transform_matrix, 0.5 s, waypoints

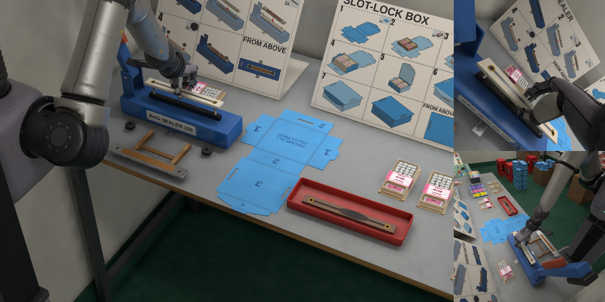R 542 -79 107, 0 1 -100, 100 -1 0, 18, tips 11 24 104, 19 55 105, 5 55 105, -8 36 47. Camera -685 -938 1239, 64 38 -67, 49 -87 -3
matrix: 0.012 1.000 0.002 0.542 1.000 -0.012 0.012 -0.079 0.012 0.001 -1.000 0.107; gripper: 0.018; thumb: 0.011 0.024 0.104; index: 0.019 0.055 0.105; middle: 0.005 0.055 0.105; ring: -0.008 0.036 0.047

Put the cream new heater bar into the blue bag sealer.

matrix: 0.011 1.000 0.002 0.541 1.000 -0.012 0.012 -0.077 0.012 0.002 -1.000 0.103; gripper: 0.003; thumb: 0.014 0.050 0.093; index: 0.018 0.040 0.100; middle: 0.004 0.042 0.099; ring: -0.008 0.035 0.048
